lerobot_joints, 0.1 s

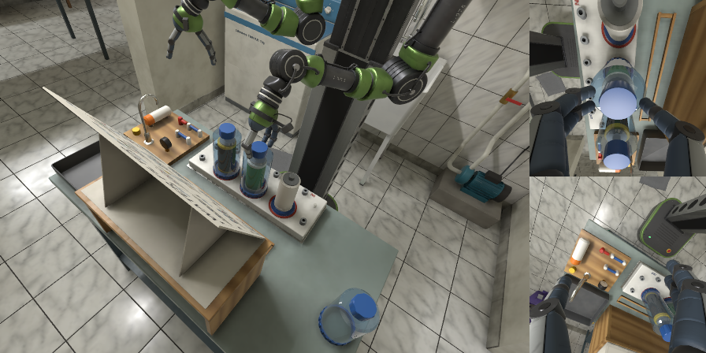R joints 36 -19 134 -11 -76 -165, 319 -420 304, 0 0 -100, -61 79 0, 126, tips 0 -75 145, 12 74 146, -12 74 146. L joints -40 -1 104 -24 -71 -141, 438 -24 228, 0 -1 -100, 100 -4 0, 61, tips 0 39 145, 12 -39 147, -12 -39 147. Torso joints 844. Base. Camera 907 275 750, -57 -32 -76, -60 79 12
{"right_j1.pos": 36.2, "right_j2.pos": -18.7, "right_j3.pos": 133.7, "right_j4.pos": -10.6, "right_j5.pos": -76.4, "right_j6.pos": -165.1, "right_grip.pos": 100, "right_thumb_x.pos": 0.0, "right_thumb_y.pos": -75.2, "right_thumb_z.pos": 145.2, "right_index_x.pos": 11.5, "right_index_y.pos": 73.8, "right_index_z.pos": 146.2, "right_middle_x.pos": -11.5, "right_middle_y.pos": 73.8, "right_middle_z.pos": 146.2, "left_j1.pos": -39.9, "left_j2.pos": -0.9, "left_j3.pos": 104.2, "left_j4.pos": -24.1, "left_j5.pos": -71.3, "left_j6.pos": -140.9, "left_grip.pos": 48, "left_thumb_x.pos": 0.0, "left_thumb_y.pos": 39.2, "left_thumb_z.pos": 145.0, "left_index_x.pos": 11.5, "left_index_y.pos": -38.7, "left_index_z.pos": 146.7, "left_middle_x.pos": -11.5, "left_middle_y.pos": -39.1, "left_middle_z.pos": 146.5, "t1.pos": 843.5, "forward.pos": 0.0, "left.pos": 0.0, "turn_left.pos": 0.0}

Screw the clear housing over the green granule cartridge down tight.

{"right_j1.pos": 36.2, "right_j2.pos": -18.7, "right_j3.pos": 133.7, "right_j4.pos": -10.6, "right_j5.pos": -76.4, "right_j6.pos": -165.1, "right_grip.pos": 100, "right_thumb_x.pos": 0.0, "right_thumb_y.pos": -75.2, "right_thumb_z.pos": 145.2, "right_index_x.pos": 11.5, "right_index_y.pos": 73.7, "right_index_z.pos": 146.3, "right_middle_x.pos": -11.5, "right_middle_y.pos": 73.7, "right_middle_z.pos": 146.3, "left_j1.pos": -40.1, "left_j2.pos": -0.7, "left_j3.pos": 104.1, "left_j4.pos": -24.6, "left_j5.pos": -71.8, "left_j6.pos": -140.1, "left_grip.pos": 49, "left_thumb_x.pos": 0.0, "left_thumb_y.pos": 39.7, "left_thumb_z.pos": 145.0, "left_index_x.pos": 11.5, "left_index_y.pos": -38.4, "left_index_z.pos": 145.9, "left_middle_x.pos": -11.5, "left_middle_y.pos": -38.8, "left_middle_z.pos": 146.5, "t1.pos": 843.5, "forward.pos": 0.0, "left.pos": -0.1, "turn_left.pos": 0.0}
